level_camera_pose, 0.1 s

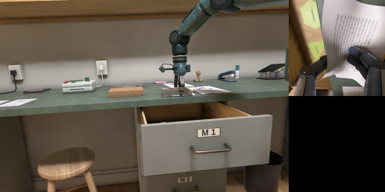R 149 134 769, -2 100 -9, -5 9 99, 20, tips 0 -9 122, 10 26 122, -10 25 122. Camera 336, -1 18 98, 100 5 0
R537534442498600491495509599020t500500500i500500500m500500500

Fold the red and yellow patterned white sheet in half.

R537534444498600491495509599023i500501500m500504500
